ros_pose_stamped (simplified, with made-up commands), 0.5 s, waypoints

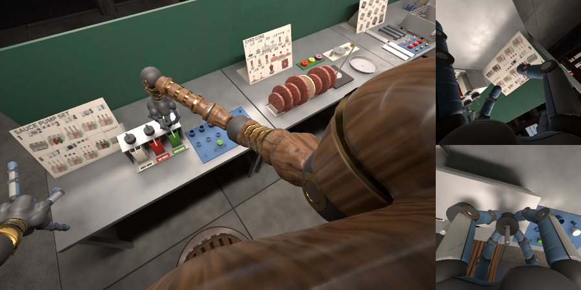R 763 -91 988, 0 1 -100, -48 -87 -1, 46, tips 0 -35 179, 32 0 178, -1 31 179, -33 -1 179. L 570 440 1082, 75 2 -66, -3 100 0, 57, tips 0 39 179, 146 0 158, 0 -38 179, -145 0 158. Base. Camera 96 -29 1772, 45 -25 -86, -48 -88 0
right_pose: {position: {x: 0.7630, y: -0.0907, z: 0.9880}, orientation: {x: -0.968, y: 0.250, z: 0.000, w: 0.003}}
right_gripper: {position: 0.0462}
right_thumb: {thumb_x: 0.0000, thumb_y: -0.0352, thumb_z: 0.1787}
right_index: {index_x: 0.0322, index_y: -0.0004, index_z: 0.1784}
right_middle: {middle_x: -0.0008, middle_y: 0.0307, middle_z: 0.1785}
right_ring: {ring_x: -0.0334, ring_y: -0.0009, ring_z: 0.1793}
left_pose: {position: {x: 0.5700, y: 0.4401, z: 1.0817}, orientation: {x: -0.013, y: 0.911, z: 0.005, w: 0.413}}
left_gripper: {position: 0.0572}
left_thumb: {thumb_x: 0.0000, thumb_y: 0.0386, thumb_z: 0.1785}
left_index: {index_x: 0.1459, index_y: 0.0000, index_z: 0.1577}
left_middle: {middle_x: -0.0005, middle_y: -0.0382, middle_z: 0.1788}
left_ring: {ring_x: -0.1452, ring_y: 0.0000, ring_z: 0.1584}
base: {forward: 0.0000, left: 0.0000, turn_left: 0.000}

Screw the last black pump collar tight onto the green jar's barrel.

right_pose: {position: {x: 0.7622, y: -0.0908, z: 0.9888}, orientation: {x: -0.999, y: 0.039, z: 0.001, w: 0.000}}
right_gripper: {position: 0.0573}
right_thumb: {thumb_x: 0.0000, thumb_y: -0.0417, thumb_z: 0.1780}
right_index: {index_x: 0.0395, index_y: -0.0007, index_z: 0.1787}
right_middle: {middle_x: 0.0001, middle_y: 0.0380, middle_z: 0.1787}
right_ring: {ring_x: -0.0391, ring_y: -0.0005, ring_z: 0.1787}
left_pose: {position: {x: 0.5701, y: 0.4398, z: 1.0816}, orientation: {x: -0.013, y: 0.911, z: 0.005, w: 0.413}}
left_gripper: {position: 0.0577}
left_thumb: {thumb_x: 0.0000, thumb_y: 0.0388, thumb_z: 0.1786}
left_index: {index_x: 0.1459, index_y: 0.0000, index_z: 0.1579}
left_middle: {middle_x: -0.0004, middle_y: -0.0386, middle_z: 0.1789}
left_ring: {ring_x: -0.1465, ring_y: 0.0000, ring_z: 0.1579}
base: {forward: 0.0001, left: 0.0000, turn_left: 0.000}
